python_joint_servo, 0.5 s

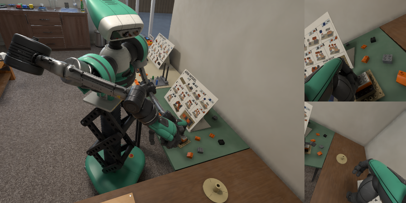R joints 16 130 -14 115 135 -40 -14, 420 -360 392, 0 0 -100, 94 35 0, 50, tips 15 14 124, 24 79 125, 7 79 125, -10 41 66, -21 39 59. L joints 25 1 -51 87 -29 -105 101, 467 40 62, 21 5 -98, -52 -84 -15, 0, tips 21 -44 80, 17 -47 124, 6 -44 75, -10 -40 66, -22 -38 60. Torso joints 339. Base. Camera 487 -772 884, -23 76 -60, 92 37 11
right.servo_j([0.271, 2.266, -0.247, 2.013, 2.361, -0.703, -0.243])
right.gripper.move(0.050)
right.move_thumb(0.015, 0.014, 0.124)
right.move_index(0.024, 0.079, 0.125)
right.move_middle(0.007, 0.079, 0.125)
right.move_ring(-0.010, 0.041, 0.066)
right.move_little(-0.021, 0.039, 0.059)
left.servo_j([0.443, 0.015, -0.887, 1.517, -0.504, -1.840, 1.770])
left.gripper.move(0.000)
left.move_thumb(0.021, -0.044, 0.080)
left.move_index(0.017, -0.047, 0.124)
left.move_middle(0.006, -0.044, 0.075)
left.move_ring(-0.010, -0.040, 0.066)
left.move_little(-0.022, -0.038, 0.060)
torso.move(0.339)
base.move(0.000, 0.000, 0.000)

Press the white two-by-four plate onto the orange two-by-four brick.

right.servo_j([0.266, 2.265, -0.242, 2.009, 2.362, -0.706, -0.243])
right.move_ring(-0.010, 0.041, 0.065)
right.move_little(-0.020, 0.039, 0.059)
left.servo_j([0.450, 0.015, -0.889, 1.516, -0.495, -1.845, 1.772])
left.move_index(0.016, -0.051, 0.125)
left.move_middle(0.006, -0.043, 0.074)
